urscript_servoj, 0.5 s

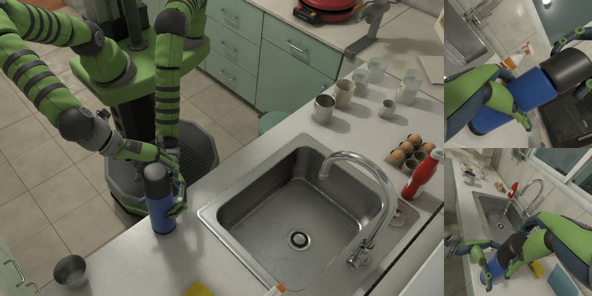R joints 57 29 49 96 1 38 -68, 644 -384 240, 10 11 -99, 70 70 15, 76, tips 15 -3 147, 23 87 144, 6 89 144. L joints -51 86 -14 79 18 -61 81, 644 -399 115, 34 -94 -1, -94 -34 0, 76, tips 15 3 146, 23 -87 145, 6 -88 145. Torso joints 498. Camera 1202 -651 1046, -48 44 -76, 67 74 1
servoj([0.9984, 0.5049, 0.8563, 1.6690, 0.0087, 0.6698, -1.1888]) # right
rq_move(90) # right
set_thumb([0.015, -0.003, 0.147]) # right
set_index([0.023, 0.087, 0.144]) # right
set_middle([0.006, 0.089, 0.144]) # right
servoj([-0.8979, 1.5073, -0.2366, 1.3717, 0.3140, -1.0580, 1.4159]) # left
rq_move(91) # left
set_thumb([0.015, 0.003, 0.146]) # left
set_index([0.023, -0.087, 0.145]) # left
set_middle([0.006, -0.088, 0.145]) # left
set_torso([0.498])

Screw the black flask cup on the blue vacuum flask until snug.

servoj([0.9102, 0.3708, 0.7185, 1.8271, 0.0184, 0.3863, -0.9189]) # right
rq_move(122) # right
set_thumb([0.017, 0.023, 0.150]) # right
set_index([0.021, 0.059, 0.139]) # right
set_middle([0.006, 0.074, 0.142]) # right
servoj([-0.8990, 1.5057, -0.2367, 1.3717, 0.3177, -1.0541, 1.4123]) # left
rq_move(124) # left
set_thumb([0.016, -0.023, 0.149]) # left
set_index([0.022, -0.060, 0.140]) # left
set_middle([0.006, -0.074, 0.141]) # left
